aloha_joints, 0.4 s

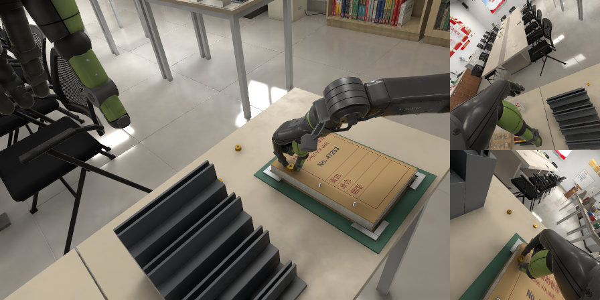R joints 38 65 -40 115 -133 73 -134, 484 -331 48, -1 -1 -100, 100 -9 0, 4, tips 14 34 125, 16 60 125, 7 45 69, -10 42 61, -22 41 56. L joints 113 7 -53 68 61 -115 50, 515 29 450, 0 0 -100, -100 0 0, 96, tips 15 12 123, 21 -106 124, 4 -106 125, -13 -107 122, -28 -104 102. Torso joints 331. Camera 270 132 567, 49 -57 -66, -83 -53 -16
[1.969, 0.117, -0.928, 1.179, 1.066, -2.008, 0.866, 1.00, 0.015, 0.012, 0.123, 0.021, -0.106, 0.124, 0.004, -0.106, 0.125, -0.013, -0.107, 0.122, -0.028, -0.104, 0.102, 0.670, 1.141, -0.692, 2.007, -2.326, 1.276, -2.335, 0.04, 0.014, 0.034, 0.125, 0.016, 0.060, 0.125, 0.007, 0.045, 0.069, -0.010, 0.042, 0.061, -0.022, 0.041, 0.056, 0.331]

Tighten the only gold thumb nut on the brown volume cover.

[1.969, 0.118, -0.928, 1.180, 1.066, -2.008, 0.866, 1.00, 0.015, 0.012, 0.123, 0.021, -0.106, 0.124, 0.004, -0.106, 0.125, -0.013, -0.107, 0.122, -0.028, -0.104, 0.102, 0.671, 1.140, -0.693, 2.008, -2.326, 1.278, -2.334, 0.11, 0.013, 0.029, 0.125, 0.017, 0.065, 0.125, 0.007, 0.045, 0.069, -0.010, 0.042, 0.062, -0.022, 0.041, 0.056, 0.331]
